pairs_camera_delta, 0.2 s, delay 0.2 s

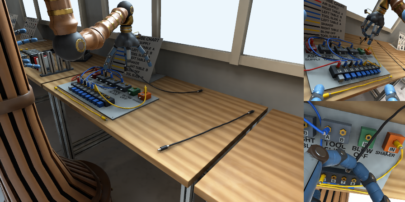R -130 -191 1167, 0 90 44, 21 43 -88, 0, tips 0 -9 166, 121 0 175, 0 9 166, -121 0 175. L -663 -279 1169, 98 -10 17, 4 -71 -70, 195, tips 0 110 179, 110 0 179, 0 -109 179, -109 0 179. Camera 505, 0 -90 -44

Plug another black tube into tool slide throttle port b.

R: position x=-1 y=+7 z=+30 rotation rx=+0.1 ry=+3.0 rz=+1.3 grip=+1 thumb thumb_x=+0 thumb_y=+7 thumb_z=-5 index index_x=+0 index_y=+0 index_z=+0 middle middle_x=+0 middle_y=-10 middle_z=-6 ring ring_x=+0 ring_y=+0 ring_z=+0 | L: position x=+0 y=+0 z=+0 thumb thumb_x=+0 thumb_y=+1 thumb_z=+0 index index_x=+0 index_y=+0 index_z=+0 middle middle_x=+0 middle_y=+0 middle_z=+0 ring ring_x=-1 ring_y=+0 ring_z=+0
